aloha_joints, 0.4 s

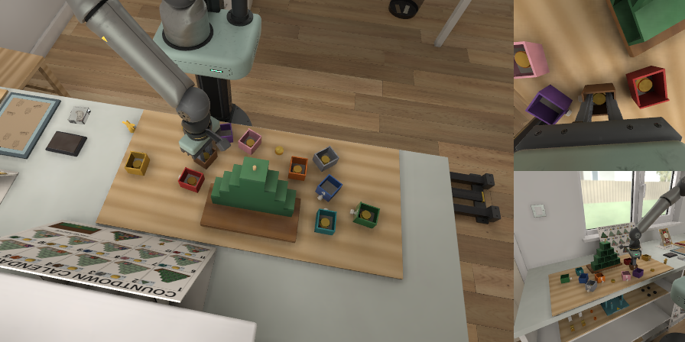R joints 23 48 55 122 -62 44 8, 435 152 33, 0 0 -100, 91 -41 1, 23. Torso joints 476. Base. Camera 855 366 819, -45 -7 -89, -18 98 2
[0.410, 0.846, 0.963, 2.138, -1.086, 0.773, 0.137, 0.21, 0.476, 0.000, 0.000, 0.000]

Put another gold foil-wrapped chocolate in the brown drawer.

[0.421, 0.836, 0.976, 2.139, -1.071, 0.781, 0.124, 0.35, 0.476, 0.000, 0.000, 0.000]
